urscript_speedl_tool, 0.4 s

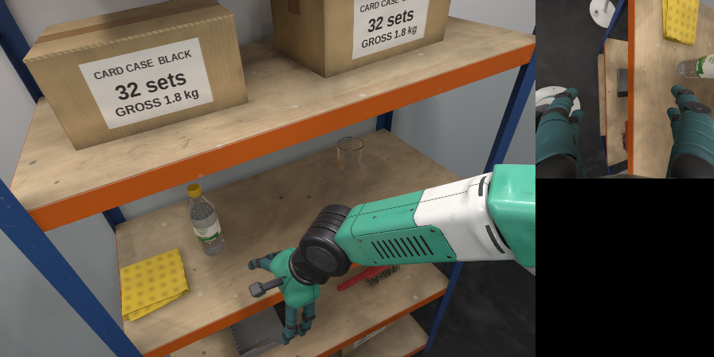R -55 578 359, -40 89 24, -38 -39 83, 126, tips 18 -74 147, 18 74 147, -18 74 147, -18 -74 147. Camera 691, -8 62 78, 99 12 0

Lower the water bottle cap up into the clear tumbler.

speedl(in_tool([-0.022, -0.037, 0.080, 0.00, 0.00, 0.00]), a=5)
rq_move(0)
set_thumb([0.000, 0.000, 0.000])
set_index([0.000, 0.000, 0.000])
set_middle([0.000, 0.000, 0.000])
set_ring([0.000, 0.000, 0.000])
